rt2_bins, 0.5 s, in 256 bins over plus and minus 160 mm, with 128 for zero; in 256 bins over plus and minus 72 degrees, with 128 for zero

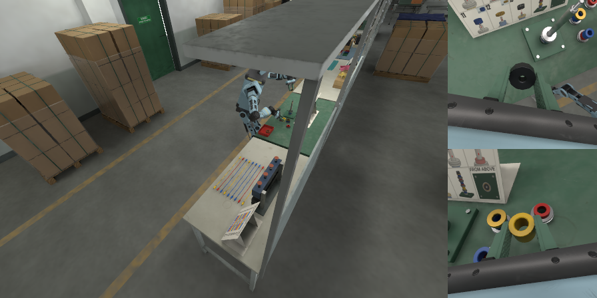R 433 -266 906, 84 5 -54, 6 -100 0, 36. L 460 156 1084, 31 -37 -88, -77 -63 0, 38. Base. Camera 442 -2267 2272, -28 67 -69, 94 32 -7

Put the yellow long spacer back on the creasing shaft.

0 148 175 161 128 128 138 194 128 128 128 128 128 128 180 128 128 128
